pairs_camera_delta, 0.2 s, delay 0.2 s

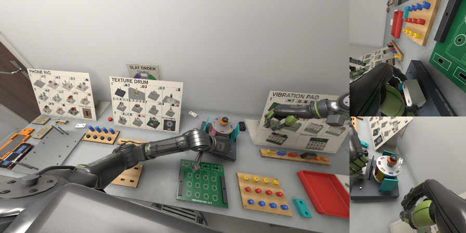R 427 44 514, -7 70 71, -62 -59 52, 9, tips 16 35 125, 23 59 126, 6 58 125, -10 40 66, -21 39 60. L 215 150 578, 20 12 97, -94 -25 22, 33, tips 14 -14 124, 14 -79 126, 6 -45 63, -10 -43 55, -22 -42 51. Base. Camera 609, 0 -66 -75

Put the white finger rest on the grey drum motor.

R: position x=+0 y=+0 z=+0 rotation rx=+0.0 ry=+0.0 rz=+0.0 grip=-1 thumb thumb_x=+0 thumb_y=+0 thumb_z=+0 index index_x=+0 index_y=+0 index_z=+0 middle middle_x=+0 middle_y=+0 middle_z=+0 ring ring_x=+0 ring_y=+0 ring_z=+0 little little_x=+0 little_y=+0 little_z=+0 | L: position x=-1 y=+1 z=+1 rotation rx=-0.1 ry=-0.1 rz=+0.1 grip=-15 thumb thumb_x=+1 thumb_y=-17 thumb_z=-2 index index_x=+2 index_y=+17 index_z=-2 middle middle_x=+0 middle_y=+1 middle_z=+0 ring ring_x=+0 ring_y=+0 ring_z=+0 little little_x=+0 little_y=+0 little_z=+0 | base forward=+0 left=+0 turn_left=+0.0
